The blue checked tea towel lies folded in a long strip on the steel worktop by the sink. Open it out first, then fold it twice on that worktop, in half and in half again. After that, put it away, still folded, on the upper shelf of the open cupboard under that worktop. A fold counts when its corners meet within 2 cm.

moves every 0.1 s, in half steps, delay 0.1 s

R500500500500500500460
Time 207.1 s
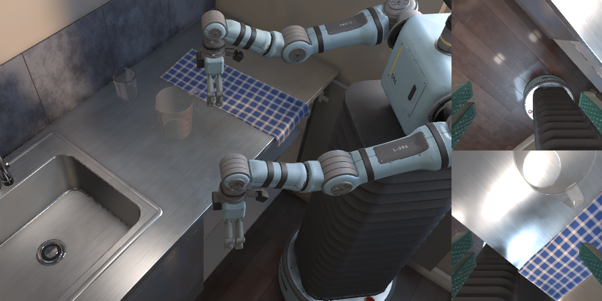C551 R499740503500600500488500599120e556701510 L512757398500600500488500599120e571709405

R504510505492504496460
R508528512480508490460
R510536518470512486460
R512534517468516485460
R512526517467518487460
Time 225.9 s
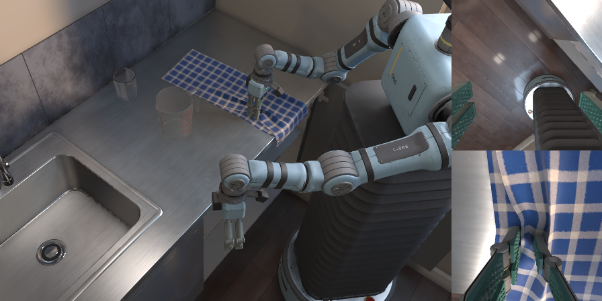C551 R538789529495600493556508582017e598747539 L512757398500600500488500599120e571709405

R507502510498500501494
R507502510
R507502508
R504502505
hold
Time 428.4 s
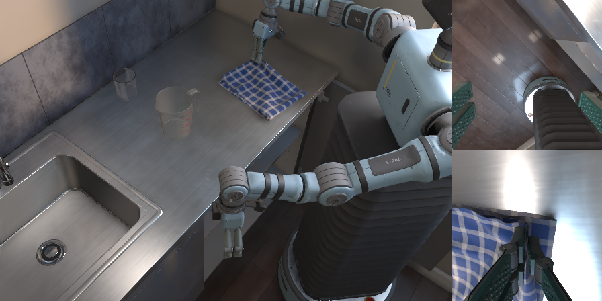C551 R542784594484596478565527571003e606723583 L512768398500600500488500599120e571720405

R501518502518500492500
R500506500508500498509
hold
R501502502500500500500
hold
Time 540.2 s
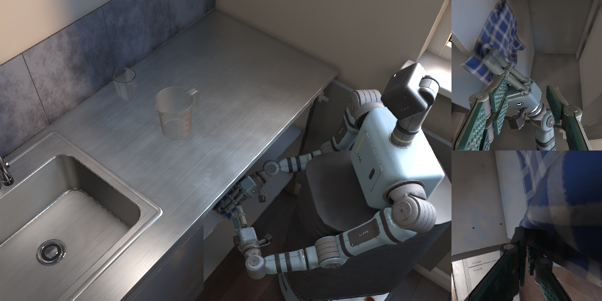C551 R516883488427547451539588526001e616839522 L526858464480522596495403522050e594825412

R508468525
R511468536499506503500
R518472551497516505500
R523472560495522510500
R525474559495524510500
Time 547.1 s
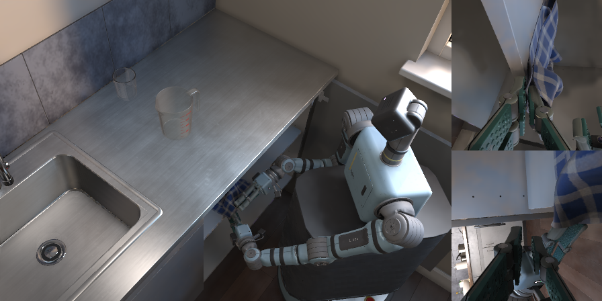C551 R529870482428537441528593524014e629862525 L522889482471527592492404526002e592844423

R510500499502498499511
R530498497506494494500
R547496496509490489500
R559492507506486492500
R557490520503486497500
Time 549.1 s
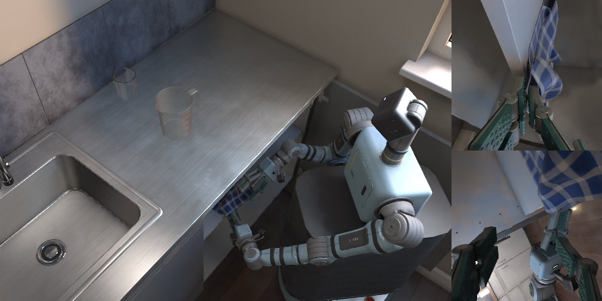C551 R534861493429549449558582498080e627860538 L522889482471527592492404526002e592844423

R477492526481530485500
R477492526481530485500
R477492526481530485500
R479492526481530485500
R479492526481530485500
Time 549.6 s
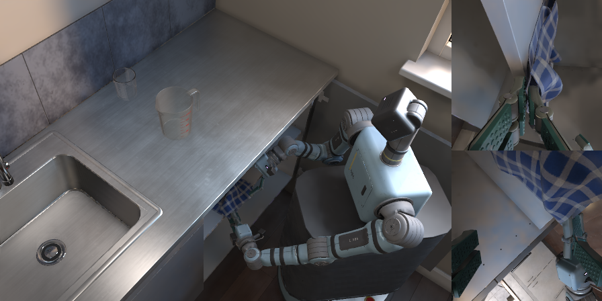C551 R528859500424551459564569468110e622859539 L522889482471527592492404526002e592844423

R481494525483528486500
R486496517489518491500
hold
R498498501500502500500
hold
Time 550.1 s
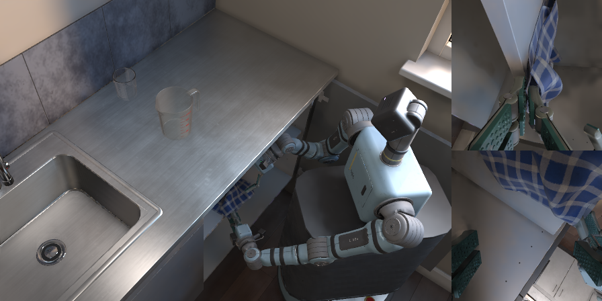C551 R524858504423554465563559451110e617859540 L522889482471527592492404526002e592844423

hold
R473510507515498500460
R445518513531496499460
R430522518539494498460
R430522518539494498460
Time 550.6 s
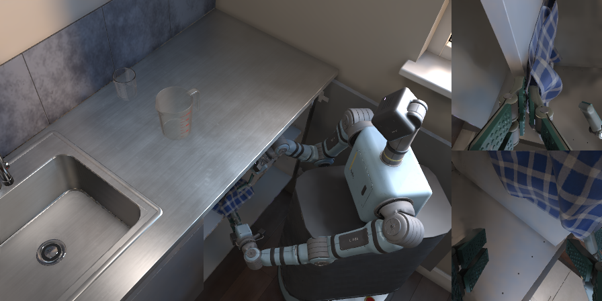C551 R517861506424558472565565460087e612859536 L522889482471528592492404527002e592844423

R433520519537496499460
R433520519537498499460
R436520516532498496460
R437522512528498495477
R436524510523498495500
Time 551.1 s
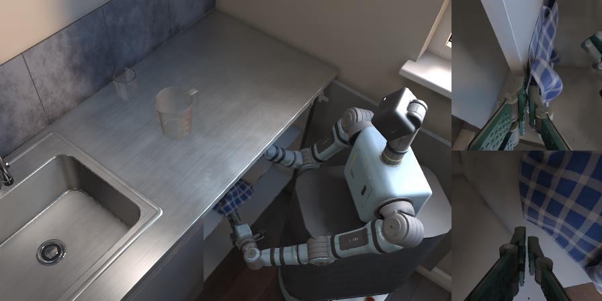C551 R499867510427567487568571485000e596855525 L522889482471528592492404526002e592844423

R435524512522500495500
R437522512522500495500
R440524510522498497500
R456528508515500500500
R475528506506504500500
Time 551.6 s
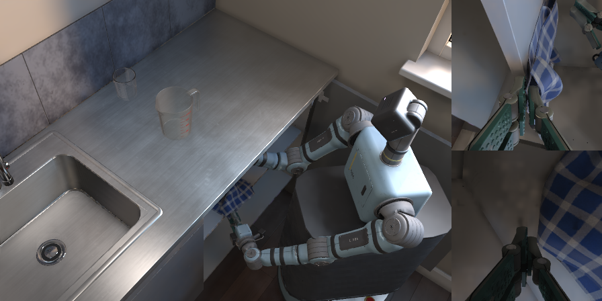C551 R482874513431572499572569499000e581847519 L522889482471528592492404526002e592844423

R489520504
hold
hold
hold
R529472497498496507500
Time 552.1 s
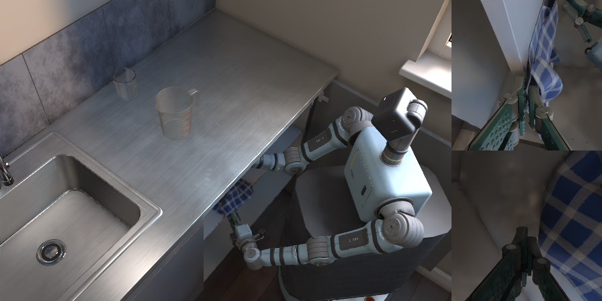C551 R480877513430572502572570499000e579845518 L522889482471527592492404526002e592844423

R560446491497490511500
R577448484498484515500
R579464477500478515500
R580476475500478513500
R582478474498478513530
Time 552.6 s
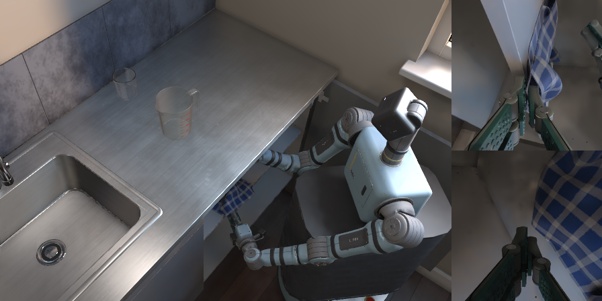C551 R497866510423563492563577507000e593854521 L522889482471527592492404526002e592844423

R586486467495472512500
R592494458495466512500
R594500453495462512500
R592500454495462512512
R575504459495466510500
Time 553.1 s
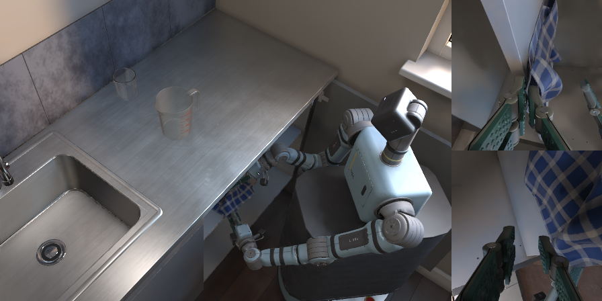C551 R521864500421554469550584520032e616861527 L522889482471527592492404526002e592844423

R558510465494470508500
R549512468494474506500
R547512470495474506500
R543512472495474504500
R538514473495476504500
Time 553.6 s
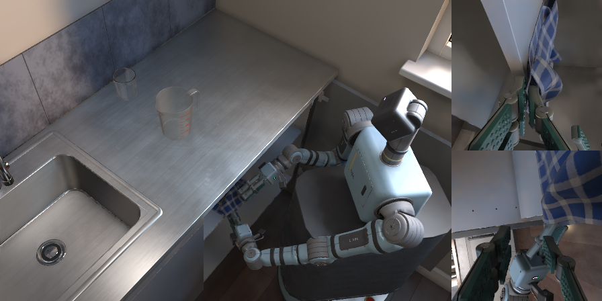C551 R535866491427547450538588527040e631861532 L522889482471527592492404526002e592844423

R536516476497476503500
R533516479497478503500
R521508487498486501500
R508504493498492501500
hold
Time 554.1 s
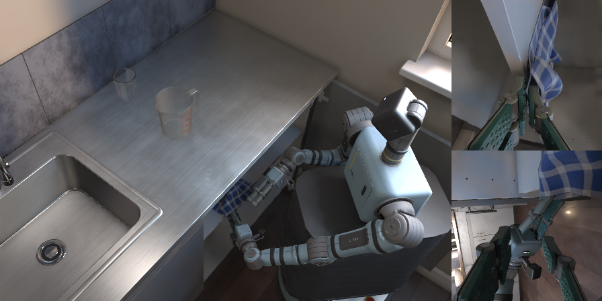C551 R543869486435544438531590531040e637860535 L522889482471527592492404526002e592844423

R500500500
hold
R500502500 L500496500
Re503490495 L500488500e500490500
Re506478494 L500480500e498476501
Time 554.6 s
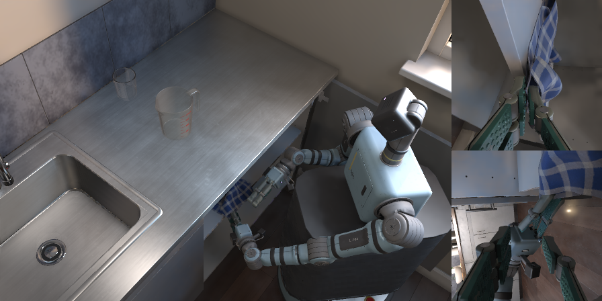C551 R543869486436543437530590531040e636860536 L522888482471528592492404527002e592845423

Re508468491 L500470500e497466499
Re510466491 L502466499e500464500
Re509462489 L502462499e500462500
Re507460489 L500460500e500458500
Re505460490 L500460500e500458500
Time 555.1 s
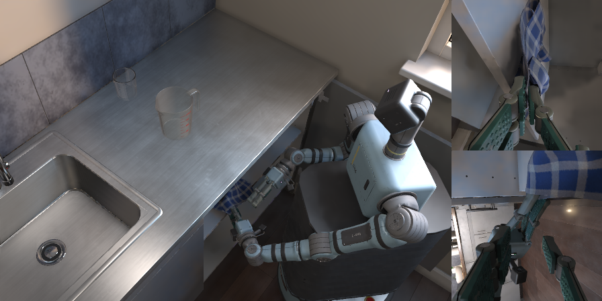C551 R543869486436543436530590530040e638852534 L522880482471528592492404527002e592837424

Re503464491 L502462499e500462500
Re501466491 L502464499e500464500
R500498500e502472493 L500472500e500470500
Re501480496 L500478500e498478501
L500486500e500488500
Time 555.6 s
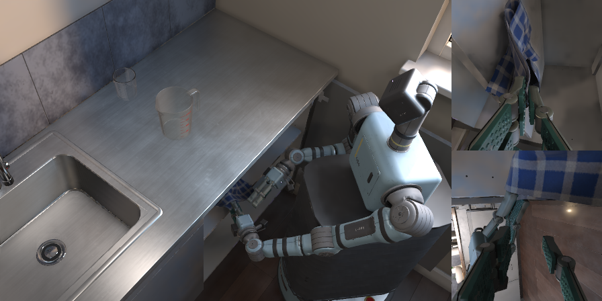C551 R543869486436543436530590530040e639843532 L522871482471528592492404526002e592827423

hold
hold
hold
hold
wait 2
R506518505494506506515
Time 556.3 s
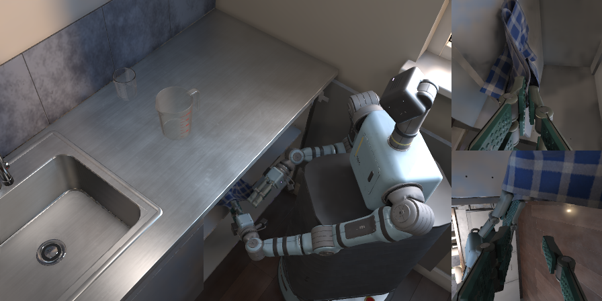C551 R543869486436543437531590530040e639841532 L522870482471528592492404526002e592826423

R511536507487512512500
R514546510485514517500
R515546514486514517500
R512546519488516514500
R509544520488518514500
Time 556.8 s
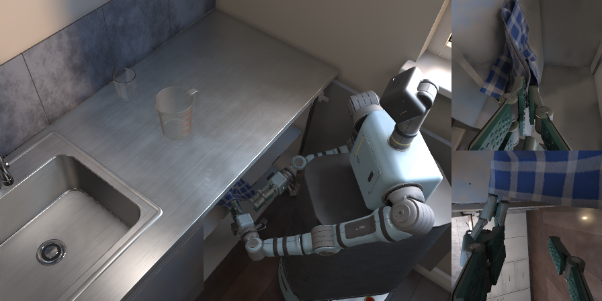C551 R545877488427529439522596519055e644841530 L522870482471528592492404527002e592826423

R507542521490518516500
R505540523492518515500
R503524516496512508500
R500508506499506503500
hold
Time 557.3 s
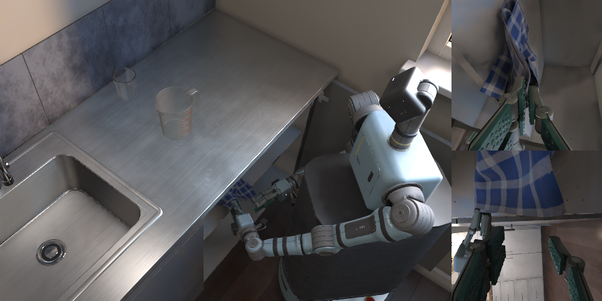C551 R547888493416515448512599508055e642842527 L522870482471528592492404527002e592826423

hold
hold
hold
L489486506499500498500
R497500499500500500479 L479472513497500499500
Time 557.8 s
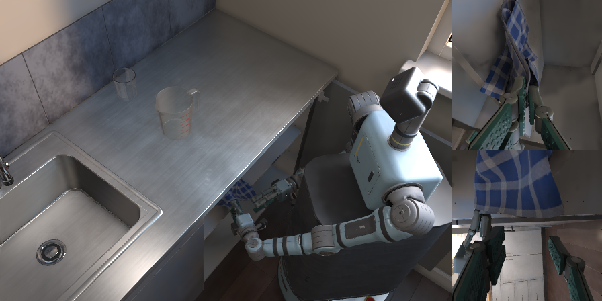C551 R547888493416515448512599508055e642842527 L522870482471528592492404526002e592826423

R482502497500504500500 L472464517495500497500
R467504494500508500500 L476468516
R458506492500510500500 L484480509497500499500
R458506492500512500500
R463504497500510500500
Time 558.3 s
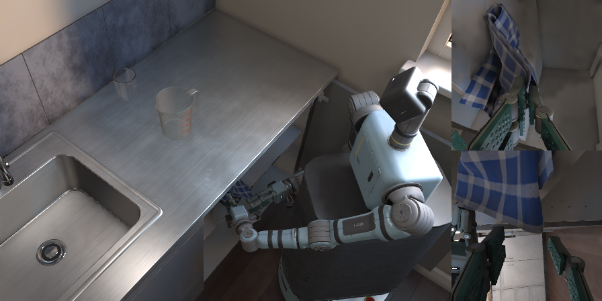C551 R541888492413514452512599507055e638843524 L517863485472531591490405529002e588822426

R469502501502506499500
R471502503502504499500
R472500505500506500500
R478500505499504498500
R484500503 L500498500
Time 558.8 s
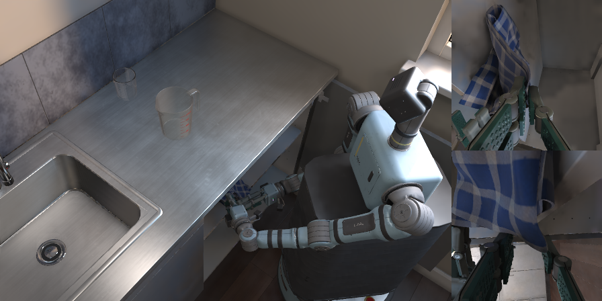C551 R532889492410513458512599506034e630844521 L517863485472531591490405529002e588822426

R488500502
R490500501
R494500502
hold
hold
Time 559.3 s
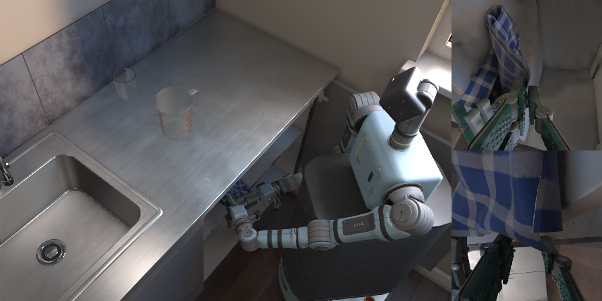C551 R529889493410514458513599506034e628844521 L517863485472531591490405529002e588822426

hold
R496498501
R494494502500500500494
R494488502
R498482501500500500489
R500478500
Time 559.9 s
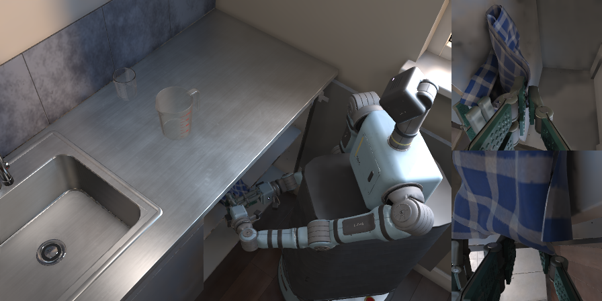C551 R528888493410514458513599506028e628844521 L517863485472531591490405529002e588822426

R501478502
R499482503
R497488503
R494494508
R491496511501500502490
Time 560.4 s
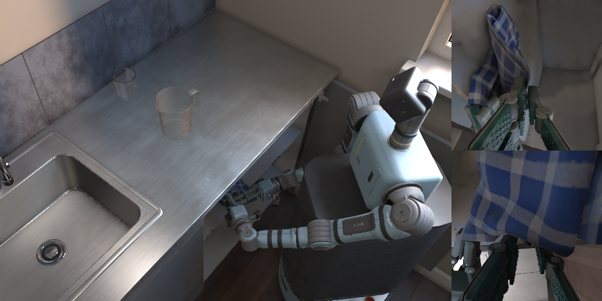C551 R528883494410515458513599506022e630843522 L517863485472531591490405529002e588822426

R492500509501500502490
R495504504500500500490
R499506503500500500494
R501506502500500500494
R500506500
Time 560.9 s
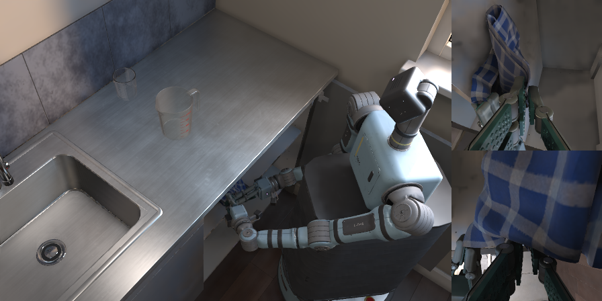C551 R526884495410514458512599506003e628843524 L517863485472531591490405529002e588822426

hold
hold
hold
R505496484499496498500
R508492466499490498500
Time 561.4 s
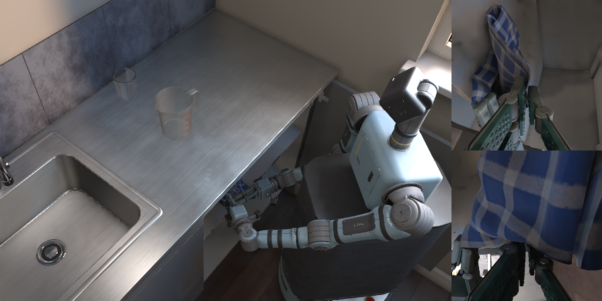C551 R526884495410514458513599506002e628844524 L517863485472531591490405529002e588822426

R510496457500486500500
R510504459500486500500
R509512468498490501500
R507516477499492503500
R505516484499494503500
